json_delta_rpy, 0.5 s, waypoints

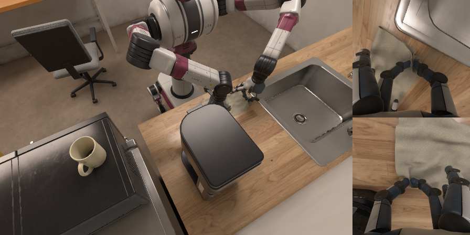R 543 -85 955, 0 1 -100, -17 99 1, 0, tips 0 -12 145, 23 78 145, 0 5 146, -23 80 145. L 538 132 938, -1 -1 -100, 93 37 -1, 0, tips 0 12 144, 23 -90 139, 0 -5 145, -23 -89 139. Camera 886 -437 1723, -47 20 -86, 46 88 -5

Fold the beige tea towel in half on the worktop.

{"right": {"position": {"x": 0.2, "y": 0.1, "z": 16.1}, "thumb": {"thumb_x": 0.0, "thumb_y": 15.8, "thumb_z": -7.6}, "index": {"index_x": 0.0, "index_y": -0.4, "index_z": 0.2}, "middle": {"middle_x": 0.0, "middle_y": -22.8, "middle_z": -13.3}, "ring": {"ring_x": 0.0, "ring_y": -0.4, "ring_z": 0.2}}, "left": {"position": {"x": -0.3, "y": -1.6, "z": 24.3}, "thumb": {"thumb_x": 0.0, "thumb_y": -14.7, "thumb_z": -6.9}, "index": {"index_x": 0.0, "index_y": 6.3, "index_z": 3.7}, "middle": {"middle_x": 0.0, "middle_y": 21.2, "middle_z": -11.7}, "ring": {"ring_x": 0.0, "ring_y": 11.5, "ring_z": 5.7}}}
